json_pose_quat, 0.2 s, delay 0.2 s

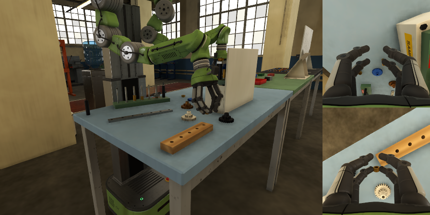R 593 -128 933, 33 -15 -93, -45 -89 -2, 11, tips 18 -13 147, 18 13 147, -18 14 147, -18 -14 147. L 365 397 1005, 0 0 -100, 92 -38 0, 30, tips 18 23 147, 18 -23 147, -18 -23 147, -18 23 147. Base. Camera 903 -686 1118, -68 68 -27, 71 70 -3
{"right": {"position": [0.593, -0.128, 0.933], "rotation": [0.035, 0.956, -0.231, 0.180], "gripper": 0.011, "thumb": [0.018, -0.013, 0.147], "index": [0.018, 0.013, 0.147], "middle": [-0.018, 0.014, 0.147], "ring": [-0.018, -0.014, 0.147]}, "left": {"position": [0.365, 0.397, 1.005], "rotation": [0.001, -0.832, -0.555, 0.001], "gripper": 0.030, "thumb": [0.018, 0.023, 0.147], "index": [0.018, -0.023, 0.147], "middle": [-0.018, -0.023, 0.147], "ring": [-0.018, 0.023, 0.147]}, "base": [0.000, 0.000, 0.000]}

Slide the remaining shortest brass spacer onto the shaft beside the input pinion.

{"right": {"position": [0.563, -0.158, 0.925], "rotation": [0.045, 0.939, -0.194, 0.280], "index": [0.018, 0.014, 0.147], "middle": [-0.018, 0.006, 0.144], "ring": [-0.018, -0.007, 0.145]}, "left": {"position": [0.364, 0.397, 1.005], "rotation": [0.001, -0.832, -0.555, 0.000], "thumb": [0.018, 0.022, 0.147]}}
